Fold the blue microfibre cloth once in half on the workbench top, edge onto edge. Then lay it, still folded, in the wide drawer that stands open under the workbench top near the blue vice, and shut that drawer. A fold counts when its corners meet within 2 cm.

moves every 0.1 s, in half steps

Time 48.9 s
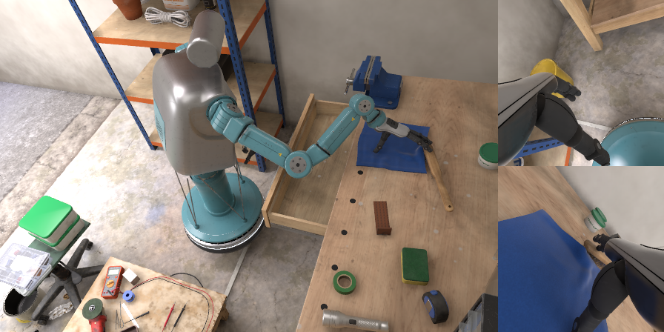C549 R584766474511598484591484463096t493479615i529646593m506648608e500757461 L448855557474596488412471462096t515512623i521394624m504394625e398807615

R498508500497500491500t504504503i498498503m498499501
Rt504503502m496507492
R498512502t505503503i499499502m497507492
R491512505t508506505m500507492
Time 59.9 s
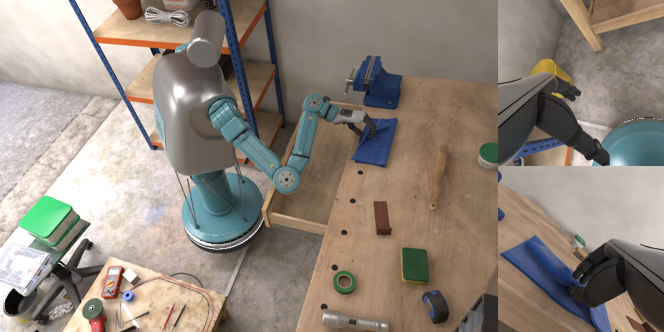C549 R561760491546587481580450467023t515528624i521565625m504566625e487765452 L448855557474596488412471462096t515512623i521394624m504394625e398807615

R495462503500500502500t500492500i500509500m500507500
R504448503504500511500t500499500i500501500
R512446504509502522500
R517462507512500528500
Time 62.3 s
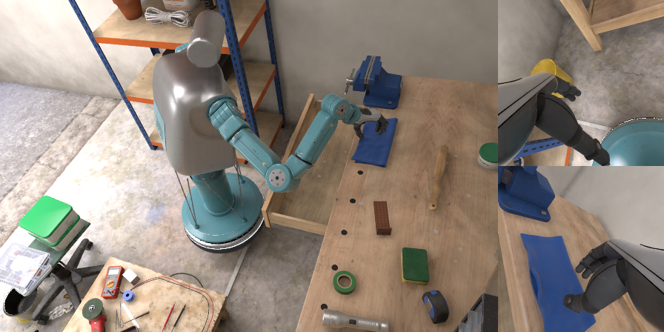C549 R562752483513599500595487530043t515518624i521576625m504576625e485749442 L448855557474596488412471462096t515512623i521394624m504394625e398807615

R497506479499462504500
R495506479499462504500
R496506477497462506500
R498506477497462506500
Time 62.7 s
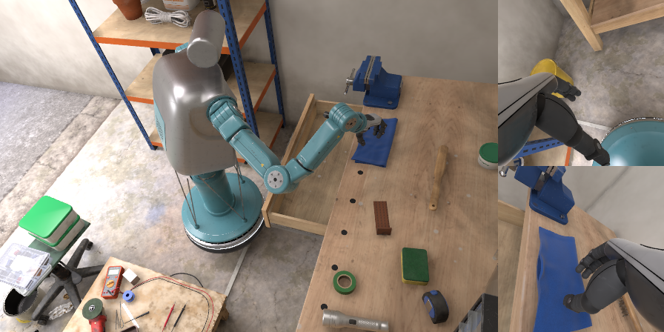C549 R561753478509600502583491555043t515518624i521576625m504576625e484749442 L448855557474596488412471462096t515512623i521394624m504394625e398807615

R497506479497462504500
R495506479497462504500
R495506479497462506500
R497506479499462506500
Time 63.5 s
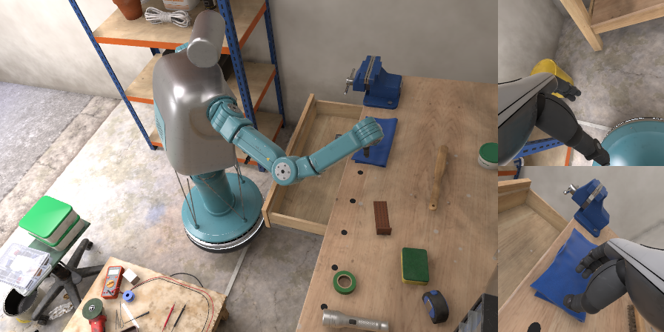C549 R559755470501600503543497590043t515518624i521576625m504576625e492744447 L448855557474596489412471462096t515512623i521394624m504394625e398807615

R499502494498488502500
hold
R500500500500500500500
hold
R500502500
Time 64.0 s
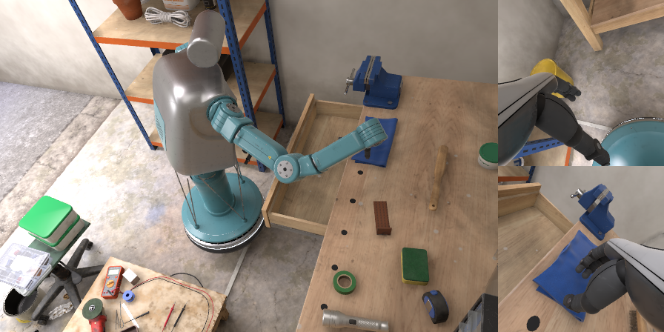C549 R559755469500600502538498593043t515518624i521576625m504576625e493744448 L448855557474596488412471462096t515512623i521394624m504394625e398807615

R498516500
R498530502e484510487
R498538502e480510485
R498540502
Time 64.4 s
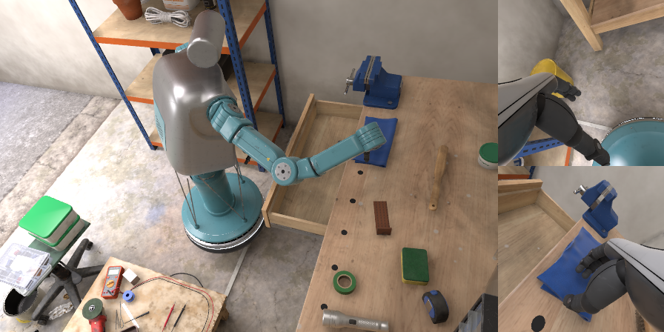C549 R558761469500600502538498593043t515518624i521576625m504576625e490745446 L448855557474596488412471462096t515512623i521394624m504394625e398807615

R500528498
R507512495
R511502494
R511502494498500500500
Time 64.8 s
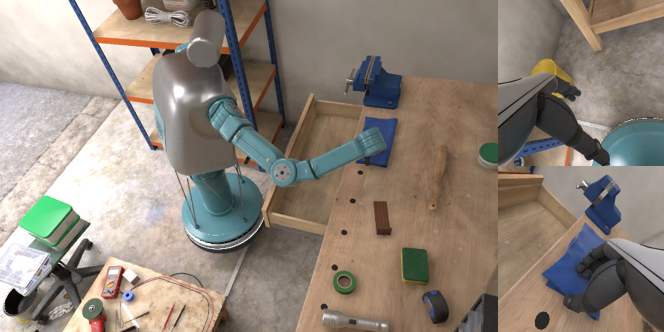C549 R559764468501600503538497593043t515518624i521576625m504576625e490746446 L448855557474596488412471462096t515512623i521394624m504394625e398807615

hold
Ri500499501m501499500
hold
hold
R501500496507500497500
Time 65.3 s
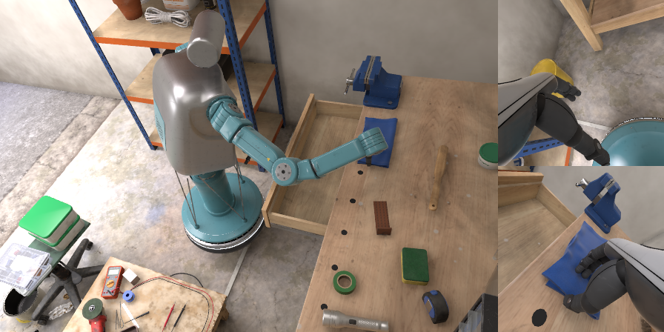C549 R560764468501600502538498593043t515518624i521575626m505575625e491746447 L448855557474596488412471462096t515512623i521394624m504394625e398807615

R501500492513500496500
R502502490515500494500
R501506494515500494500m499500500
hold
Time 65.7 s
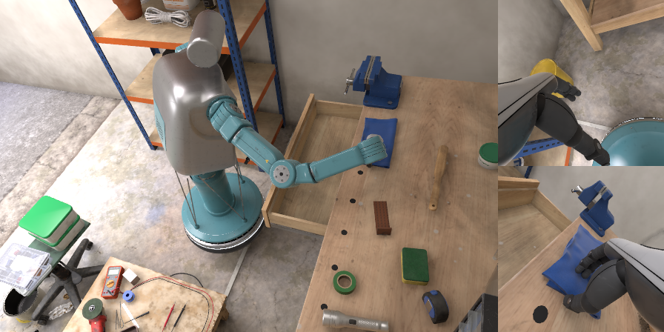C549 R561765467504599510537489592042t515518624i521575626m505575625e489748445 L448855557474596488412471462096t515512623i521394624m504394625e398807615

hold
hold
R500506500t500504500i500493499m500495500
R500508500
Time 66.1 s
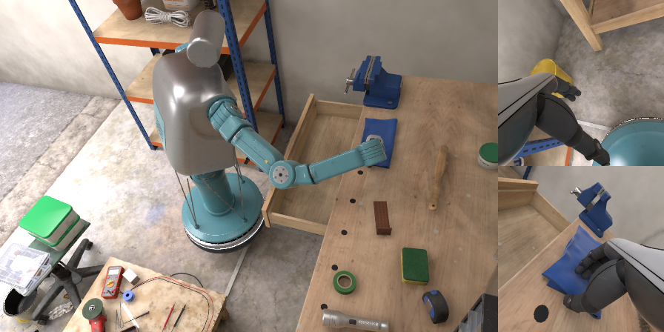C549 R560765467505599513537486592038t515519624i521571625m504573625e488748445 L448855557474596488412471462096t515512623i521394624m504394625e398807615

Ri500494500m500495500
R502510502t500504500i500496500m500495500
Ri500495500m500495500
R502512502502500500500t500505500i500494500m500495500
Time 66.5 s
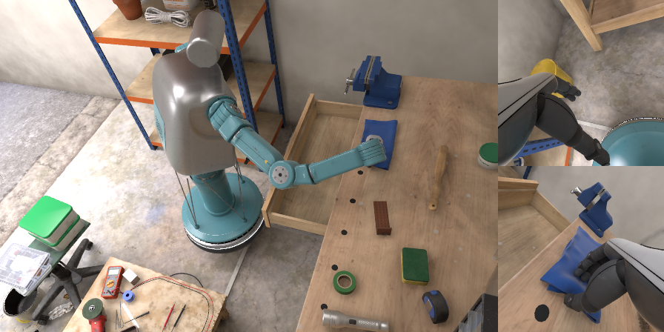C549 R560765467505599512537487592032t515520624i521565625m504567625e488748445 L448855557474596488412471462096t515512623i521394624m504394625e398807615

Ri500495500m500495500
Rt500505500i500494500m500495500
Rt501506500i500494500m500495500
Ri500494500m500494500
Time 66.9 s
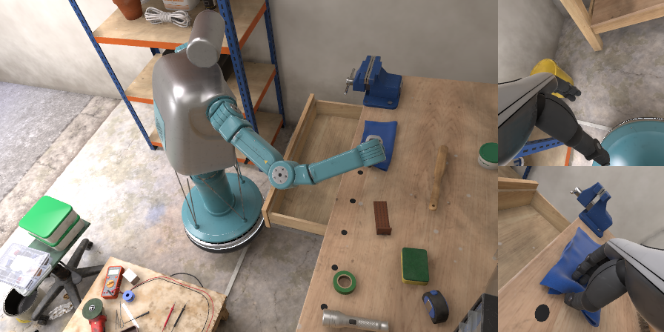C549 R560765466505599513537486592024t515522625i521559626m504561626e488748445 L448855557474596488412471462096t515512623i521394624m504394625e398807615

R504510503t501507500i500493500m500494500
Rt500507500i500493500m500494500
R502510502t500507500i500493499m500494500
Rt500507500i500492498m500494500
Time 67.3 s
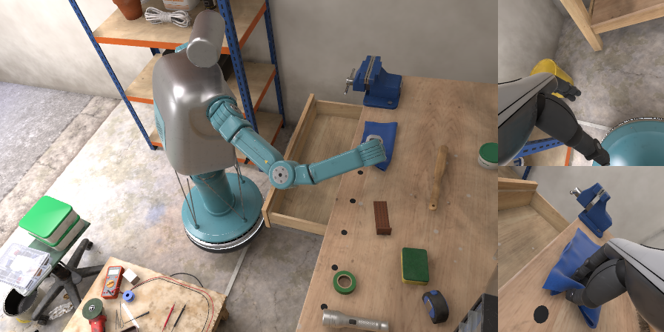C549 R561765467506599513537486592011t515528625i521552626m504555626e488748445 L448855558474596488412471462096t515512623i521394624m504394625e398807615

R500512500t500507499m500493499
Rt500509499m500493499
Rt501511497i499494498m501496498
Rt503527491i498484493m501492495
Rt505540482i496475486m501487492
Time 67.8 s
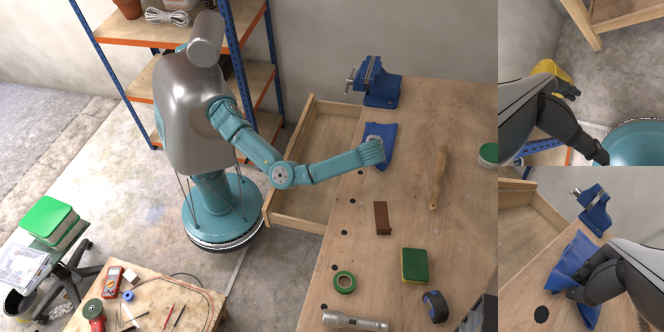C549 R560765467506599513537485592006t515530625i521549625m504551625e488748445 L448855557474596488412471462096t515512623i521394624m504394625e398807615

Rt506543479i497472484m501485492
hold
hold
Rt505542479
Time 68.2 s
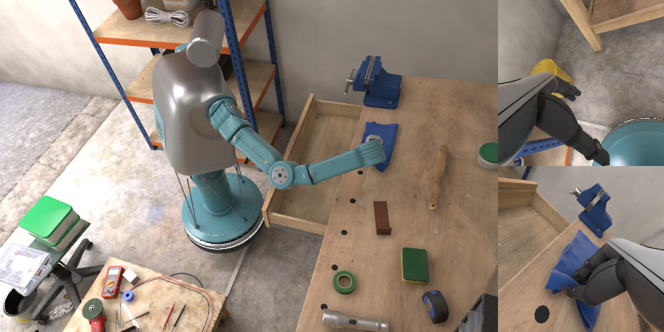C549 R560765467506599514537485592003t515532625i521549625m505550625e488748445 L448855557474596488412471462096t515512623i521394624m504394625e398807615

R502498500i496472484m501485492
R501490504t505542478
R502478511t506543478
R500462514m502485492
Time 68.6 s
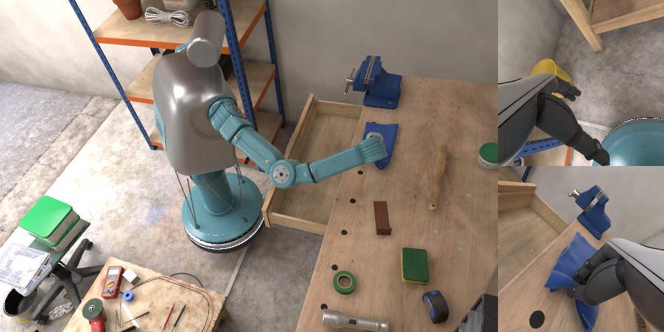C549 R561763468505599513537486592002t515532625i521548625m503549625e489747445 L448855557474596489412471462096t515512623i521394624m504394625e398807615

R500452514
R500458512
R501470508
Rm502485491
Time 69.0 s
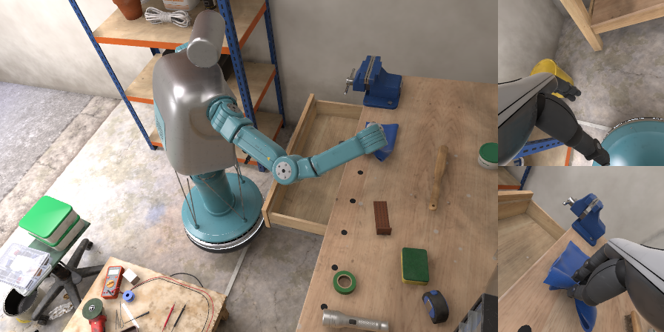C549 R561754470505599513537486592002t515532625i521548625m504549626e492744447 L448855557474596489412471462096t515512623i521394624m504394625e398807615

hold
hold
R500498500
R500492500e500494502 L500494500e500494500
R498480500e501484504 L500482500e498482498
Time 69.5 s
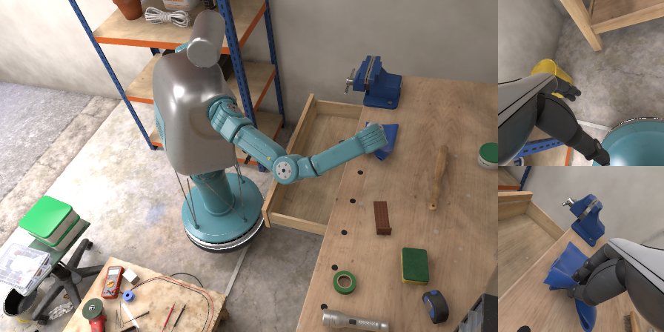C549 R561753470505599513537486592002t515532625i521548625m504549626e492744447 L448855557474596488412471462096t515512623i521394624m504394625e398806615

R498468500e501472508 L502468500e498468498
R498456500500500498500e500462510 L500458500e496458497
R498448500e502452511 L500450500e496454497
R498446500e502448512 L500448500500500498500e496454497
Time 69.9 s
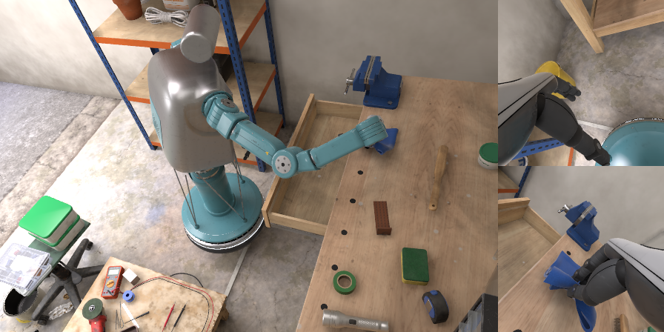C549 R560744470506599514537485592002t515532625i521548625m504549626e492736449 L448846558474596489412472462096t515512623i521394624m504394625e397798614

R500452500e500450510 L500452500e496454497
R500458500e498452510 L500458500e496454497
R500456500e498450510 L500456500e497454495
R500454500e500450510 L500454500e497454495
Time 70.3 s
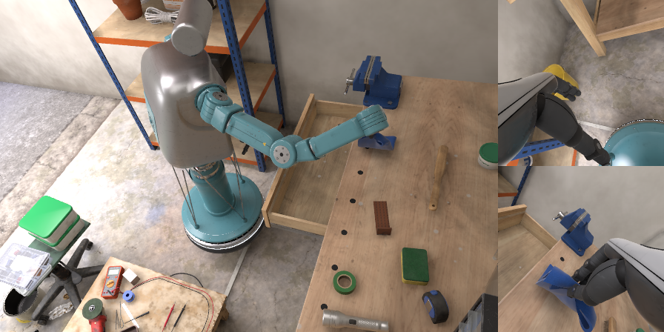C549 R560734470506599514537485592002t515532625i521548625m504549626e492725451 L449836558475596489412473462096t515512623i521394624m504394625e396789614

R502458500e499452508 L500458500e496454497
R502460500e497452508 L500460500e498454498
R500460500e497452508 L500460500e498454498
R500456500e499450508 L500456500e496454497
